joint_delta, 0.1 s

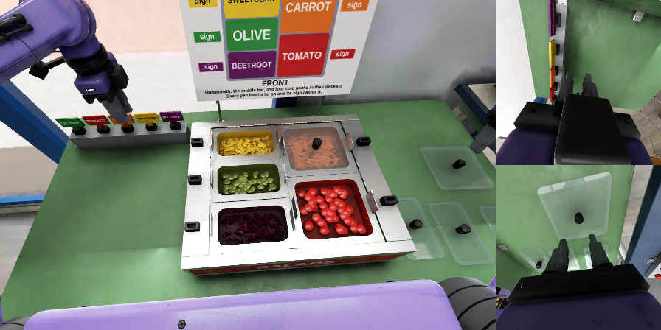R joints 125 78 50 67 53 124 -55, 422 -632 895, -21 1 -98, -3 -100 -1, 40. L joints 109 53 82 95 -38 -119 -8, 527 258 972, 1 0 -100, -100 0 -1, 21. Torso joints 660. Base. Head -4 58. Camera 119 -5 1362, 53 -4 -85, -7 -100 0

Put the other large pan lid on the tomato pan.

R496500500498502493505500 B500500500 E500500
